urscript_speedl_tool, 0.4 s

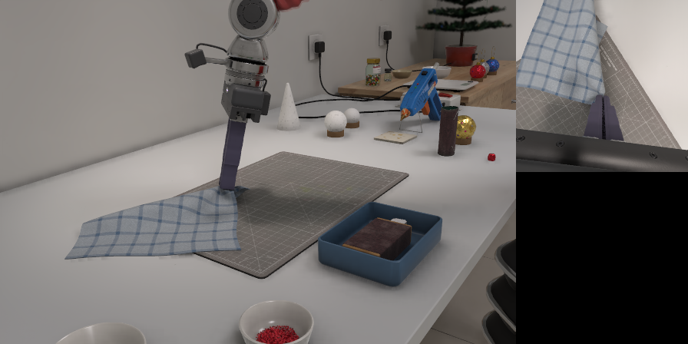R -65 277 774, -22 97 -4, -17 0 99, 2. Camera 314, -2 32 95, 100 5 0

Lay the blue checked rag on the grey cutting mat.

speedl(in_tool([-0.178, 0.032, -0.032, 0.03, -0.06, -0.12]), a=5)
rq_move(255)
